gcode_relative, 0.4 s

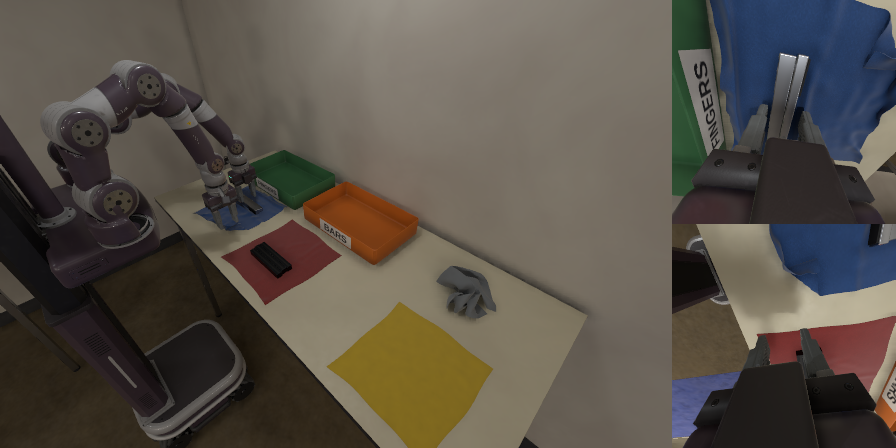R 337 -131 102, 0 0 -100, 100 1 0, 46. L 503 37 50, 0 0 -100, -100 0 0, 46. Base. Camera 32 -1020 760, 53 58 -62, 73 -69 -3

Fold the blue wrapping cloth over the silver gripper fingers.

T1 G91 G1 X20.0 Y17.8 Z-6.2 A0.0 B0.0 C0.0 S45.4
T2 G91 G1 X-40.9 Y27.9 Z22.0 A-0.1 B-0.3 C0.0 S38.4
